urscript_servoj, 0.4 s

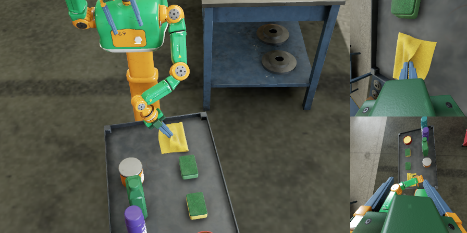R joints 162 4 -103 56 -35 94 -120, 317 36 1413, 40 31 -87, 6 -95 -31, 80. L joints 45 10 -79 69 36 -102 86, 329 150 864, -4 48 -88, 42 -79 -45, 2. Torso joints 924. Camera 1494 255 2271, -67 -4 -74, -2 100 -4
servoj([2.8200, 0.0699, -1.8040, 0.9845, -0.6136, 1.6325, -2.0924]) # right
rq_move(0) # right
servoj([0.7796, 0.1779, -1.3864, 1.2036, 0.6223, -1.7761, 1.5020]) # left
rq_move(250) # left
set_torso([0.924])

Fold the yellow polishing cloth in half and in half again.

servoj([2.8195, 0.0683, -1.8039, 0.9795, -0.6134, 1.6351, -2.0939]) # right
servoj([0.7823, 0.2332, -1.3827, 1.2878, 0.6625, -1.7345, 1.4433]) # left
rq_move(246) # left
